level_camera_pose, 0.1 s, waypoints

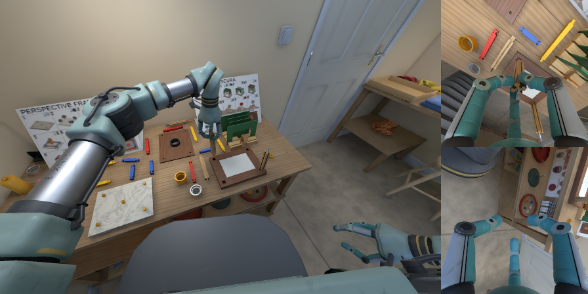R 414 561 131, -47 79 39, 1 -43 90, 49, tips 0 -33 147, 28 16 147, -28 17 147. L -45 420 468, -5 100 -2, 10 2 99, 12, tips 0 17 146, 7 -4 142, -15 -9 146. Base. Head -6 46. Camera 604, 0 72 69, 100 0 0
R603640283453579539501457590049t500500500i500500500m500500500 L489605367495600498510502599012t500500500i500500500m500500500 B500500500 E500500

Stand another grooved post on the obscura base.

R603640283453579539502457590050 L489609367495600498512502599000t499487493i497501498m515516489 B500499500
